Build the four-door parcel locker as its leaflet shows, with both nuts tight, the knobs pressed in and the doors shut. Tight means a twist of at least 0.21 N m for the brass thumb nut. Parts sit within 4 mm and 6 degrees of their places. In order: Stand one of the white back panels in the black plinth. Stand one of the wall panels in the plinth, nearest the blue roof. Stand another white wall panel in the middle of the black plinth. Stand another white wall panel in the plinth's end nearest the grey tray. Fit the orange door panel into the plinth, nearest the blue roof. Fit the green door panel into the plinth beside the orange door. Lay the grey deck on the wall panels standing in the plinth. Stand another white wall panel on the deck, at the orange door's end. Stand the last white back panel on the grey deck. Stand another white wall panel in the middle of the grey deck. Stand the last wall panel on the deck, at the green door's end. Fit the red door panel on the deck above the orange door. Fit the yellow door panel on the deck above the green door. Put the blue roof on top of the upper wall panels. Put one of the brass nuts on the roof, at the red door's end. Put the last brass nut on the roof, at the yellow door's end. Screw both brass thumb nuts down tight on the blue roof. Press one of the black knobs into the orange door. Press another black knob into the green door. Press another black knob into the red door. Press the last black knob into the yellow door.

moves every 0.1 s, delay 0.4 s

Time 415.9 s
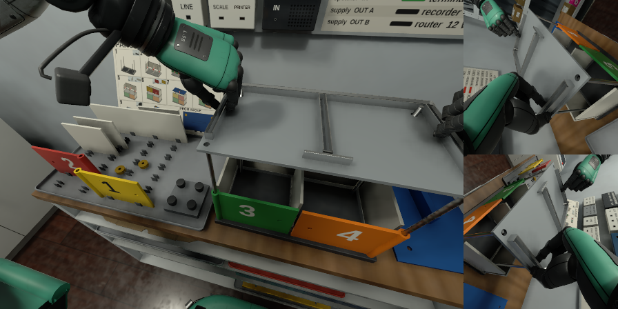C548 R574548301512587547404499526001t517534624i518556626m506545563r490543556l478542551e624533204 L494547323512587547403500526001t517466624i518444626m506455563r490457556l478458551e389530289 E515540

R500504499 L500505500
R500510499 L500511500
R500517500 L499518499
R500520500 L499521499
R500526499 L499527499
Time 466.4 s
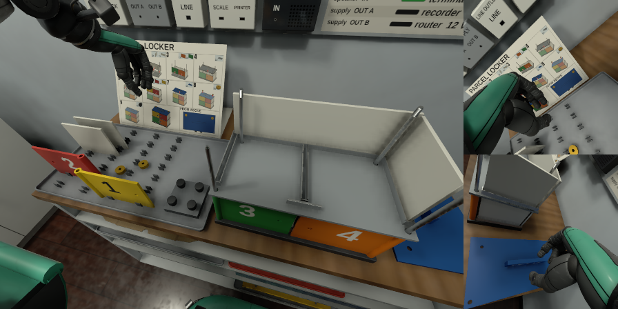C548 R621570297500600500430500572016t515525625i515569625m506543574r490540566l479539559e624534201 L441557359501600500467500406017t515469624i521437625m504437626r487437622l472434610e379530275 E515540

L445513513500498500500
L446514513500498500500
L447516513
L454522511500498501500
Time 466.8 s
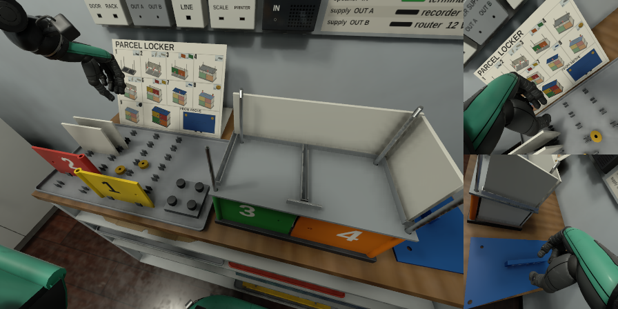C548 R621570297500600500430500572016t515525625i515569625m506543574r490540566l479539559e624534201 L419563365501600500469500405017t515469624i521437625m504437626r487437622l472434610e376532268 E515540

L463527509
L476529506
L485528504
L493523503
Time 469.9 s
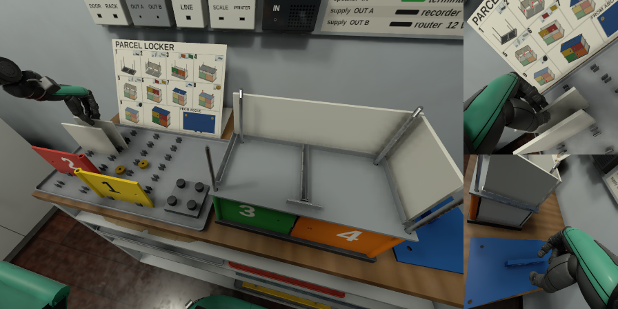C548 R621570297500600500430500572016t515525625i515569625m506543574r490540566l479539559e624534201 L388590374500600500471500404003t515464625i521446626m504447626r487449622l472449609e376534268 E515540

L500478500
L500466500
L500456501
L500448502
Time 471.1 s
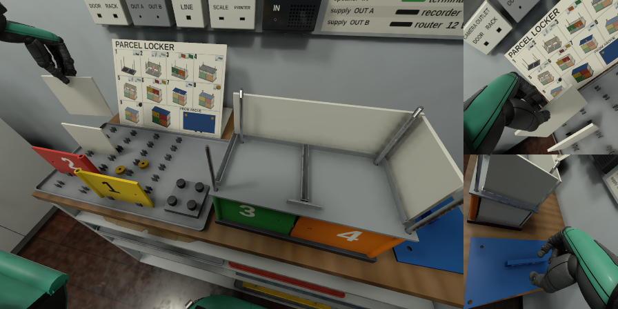C548 R621570297500600500430500572016t515525625i515569625m506543574r490540566l479539559e624534201 L392553372501600500468500405001t516463625i521446626m504448626r488451622l473451609e377531270 E515540

L552484479499518499500
L553485478499518499500
L553484478500518499500
Re500500499 L552484478500517499500e506492511
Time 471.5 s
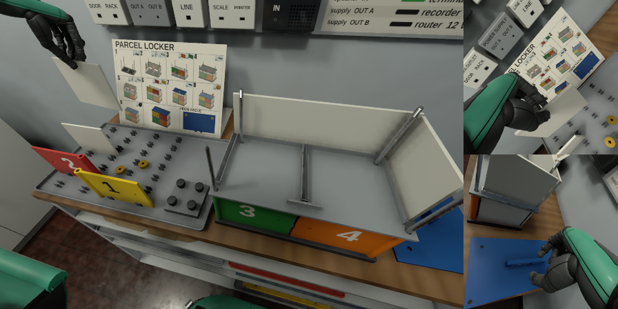C548 R621570297500600500430500572016t515525625i515569625m506543574r490540566l479539559e624534201 L411542365500600501447501415001t516463625i521446626m504448626r488451622l473451609e378530272 E515540

L552484478499517499500
L552482479500517499500
L552483479500518499500
L553483479500517499500t499486495m501503498r500501500
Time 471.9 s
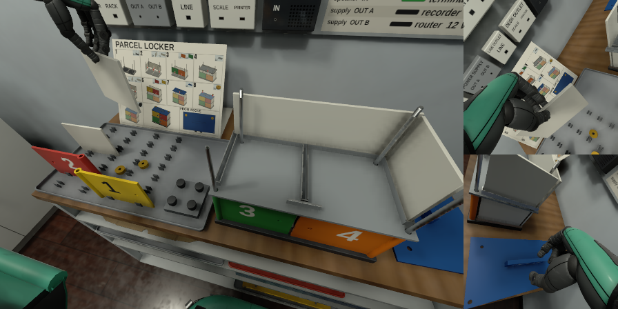C548 R621570297500600500430500572016t515525625i515569625m506543574r490540566l479539559e624534201 L432536356501600501427501431001t516463625i521446626m504448626r488451622l473451609e379529275 E515540

L553483477499517500500
L552482477500517500500e521485523
L551481477500517499500e521485521
L550481478500517499500e525484522
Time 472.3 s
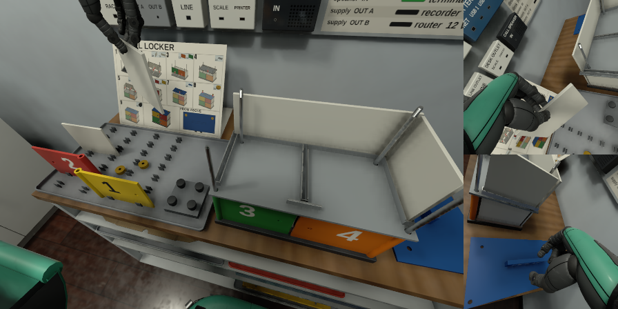C548 R621570297500600500430500572016t515525625i515569625m506543574r490540566l479539559e624534201 L453529347502600500413502451001t516463625i521446626m504448626r488451622l473451609e384525282 E515540

L551482479500517499500e529486524
L551483479500517499500e533485524
L551483479500517499500e535485522
L551483478500518499500e538484520
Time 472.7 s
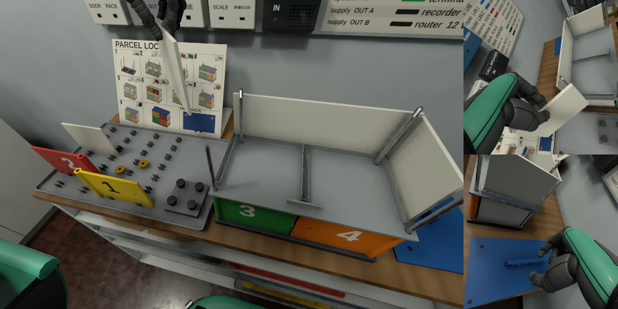C548 R621570297500600500430500571016t515525625i515569625m506543574r490540566l479539559e624534201 L475522338502600500404502473001t516463624i521446626m504448625r488450622l473451609e392520291 E515540

L552483478500518499500e542485519
L553483479500517499500e546485517
L553484479500517499500e549485514
L551486479500517499500e549486510
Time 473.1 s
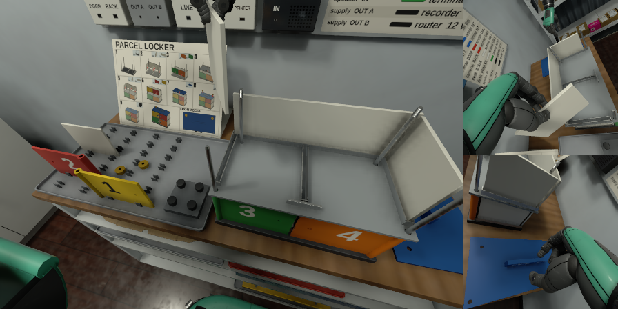C548 R621570297500600500430500572016t515525625i515569625m506543574r490540566l479539559e624534201 L495515329502600499400502497001t516463624i521446626m504448625r488450622l473451609e405513300 E515540

L548490479500517499500t499487496m500503499r500502499e548489507
L541501482500515499500e539496505
L532511486500512499500
L521521491500507500500
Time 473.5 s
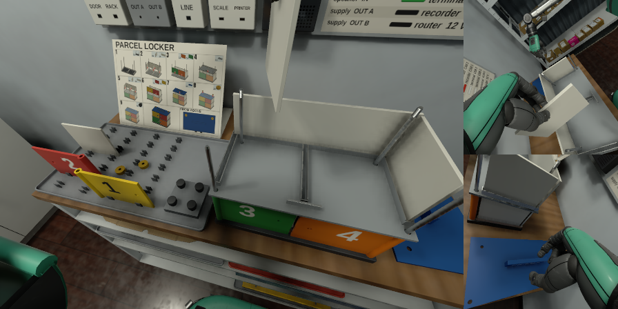C548 R621570297500600500430500572016t515525625i515569625m506543574r490540566l479539559e624534201 L517508320502600499403503522001t516463624i521446626m504448625r488450622l473451609e424507307 E515540

L512524495
L505522497
L502516499
L500508500
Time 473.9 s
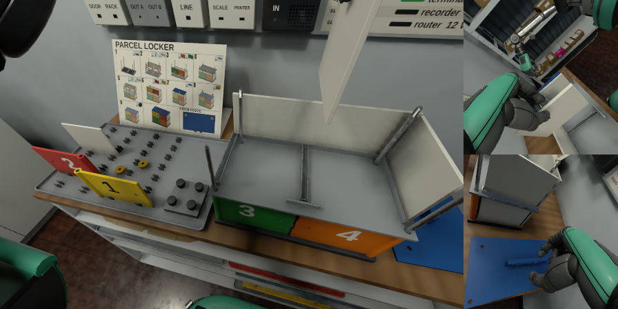C548 R621570297500600500430500572016t515525625i515569625m506543574r490540566l479539559e624534201 L532510313503600498409503541001t516463625i521446626m504448626r487450622l473451609e440505310 E515540

L500503500
hold
hold
L499500496502500499500
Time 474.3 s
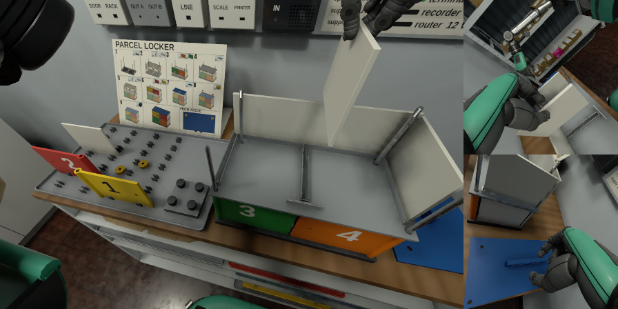C548 R621570297500600500430500571016t515525625i515569625m506543574r490540566l479539559e624534201 L535518312502600498409503542001t516463625i521446626m504448626r487450622l473451609e441509311 E515540

L498501493503500499500
L497501492504500499500
L497502493504500499500
L498508495
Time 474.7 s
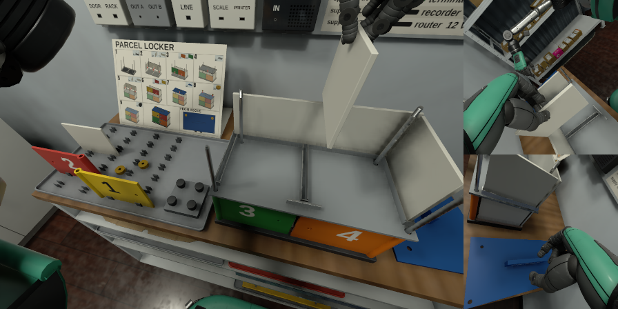C548 R621570297500600500430500572016t515525625i515569625m506543574r490540566l479539559e624534201 L535518312503600498409503542001t516463625i521446626m504448626r487450622l473451609e441509312 E515540

L499517497e493505501
L500528500e490510502
L501535502
L501539502
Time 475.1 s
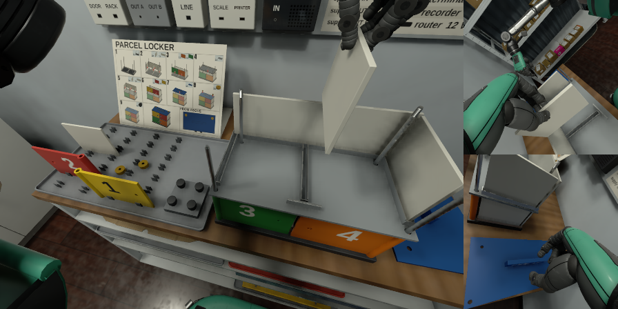C548 R621570297500600500430500572016t515525625i515569625m506543574r490540566l479539559e624534201 L534519310504600504409502542001t516463625i521446626m504448626r487450622l473451609e438509311 E515540

L501540502
L501535501
L501528500e494509501
L501520500e495505500
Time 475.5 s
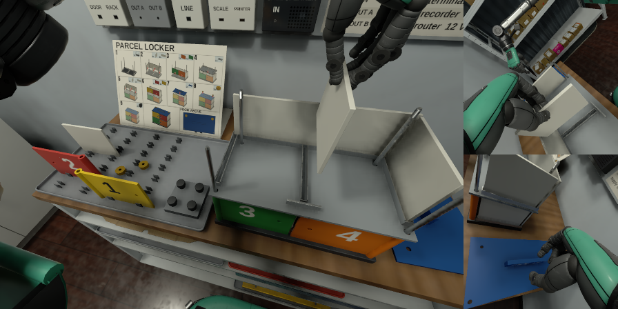C548 R621570297500600500430500572016t515525625i515569625m506543574r490540566l479539559e624534201 L534532310504600504409502542001t516463625i521446626m504448626r487450622l473451609e435514312 E515540

L500514500e499506501
L500506500e500505501
Le498501500
hold
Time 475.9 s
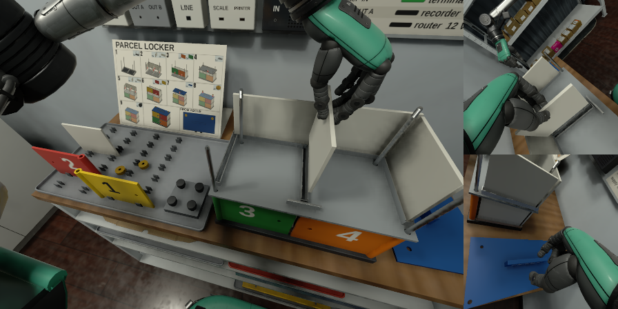C548 R621570297500600500430500572016t515525625i515569625m506543574r490540566l479539559e624533201 L535545310504600504409502542001t516463625i521446626m504448626r487450622l473451609e432520313 E515540

hold
hold
L499501501
L498503502
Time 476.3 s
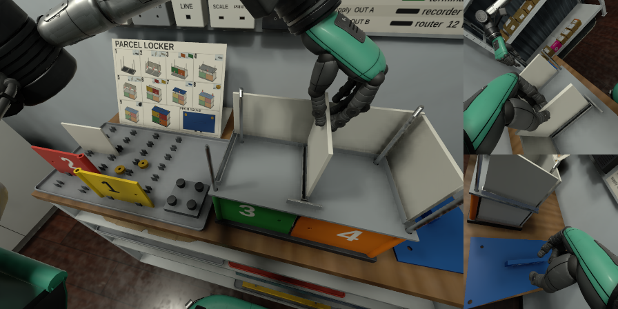C548 R621570296500600500430500572016t515525625i515569625m506543574r490540566l479539559e624534201 L535548310504600504409502542001t516463625i521446626m504448626r487450622l473451609e432521313 E515540

L498504502501500500500
L499504501
L499503500
L500503500i500510496m500502499r501503499
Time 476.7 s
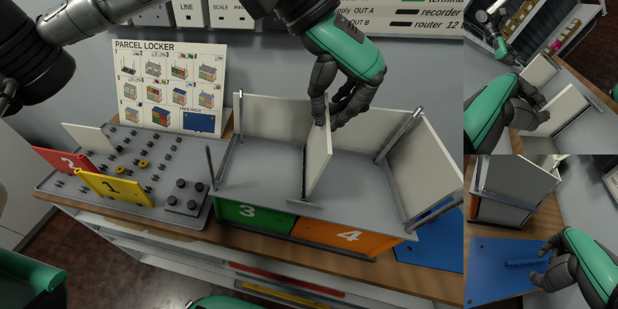C548 R621570297500600500430500572016t515525625i515569625m506543574r490540566l479539559e624534201 L535548311504600504409502542001t516463625i521446626m504448626r487450622l473451609e432521314 E515540

L500503500
L500503499
L499503497
L499502497
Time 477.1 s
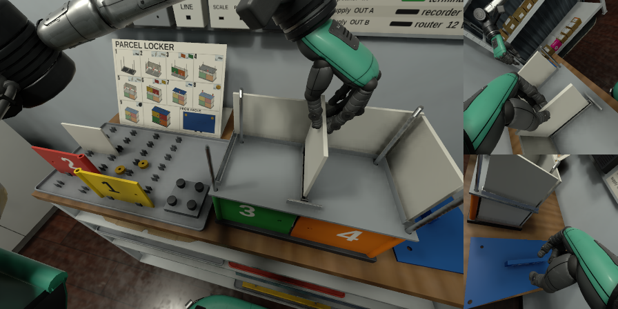C548 R621570296500600500430500572016t515525625i515569625m506543574r490540566l479539559e624534201 L534550311504600505409502542001t516463625i521446626m504448626r487450622l473451609e431522314 E515540

L499503498
L500504500499500501500
L500504502498500501500
L501503503497500501500
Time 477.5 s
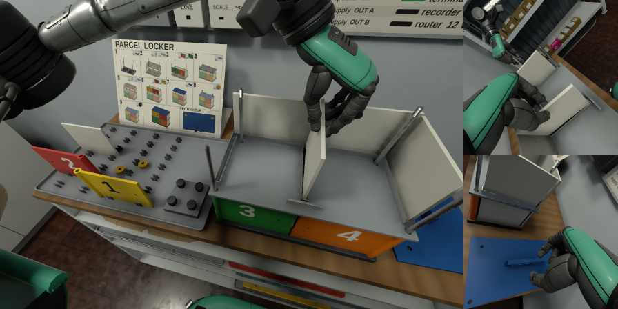C548 R621570296500600500430500572016t515525625i515569625m506543574r490540566l479539559e624534201 L534551310504600505409502542001t516463625i522446626m504448626r488450622l473451609e431522314 E515540

L501502503
L501502503498500501500
L500503503498500500500
L500505502
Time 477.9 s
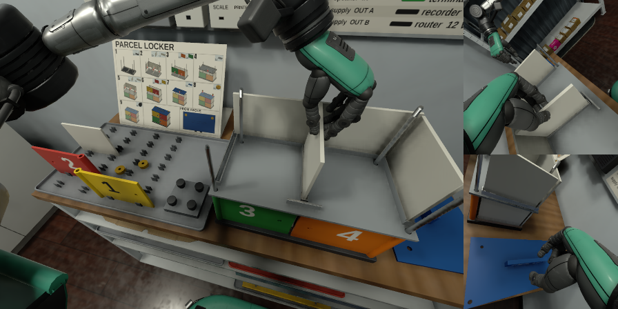C548 R621570296500600500430500572016t515525625i515569625m506543574r490540566l479539559e624534201 L534553311503600503409502542001t516463625i522446626m504448626r488451622l473451609e431523314 E515540

L500503501499500500500
hold
hold
L500500500
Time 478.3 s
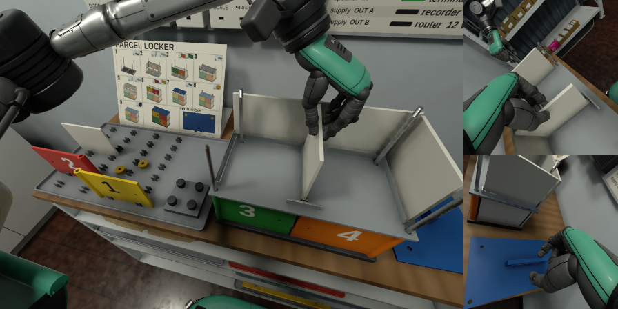C548 R621570296500600500430500572016t515525625i515569625m506543574r490540566l479539559e624534201 L535554312503600500409503542001t516463625i522446626m504448626r488451622l473451609e432524314 E515540

hold
hold
L500500500
hold
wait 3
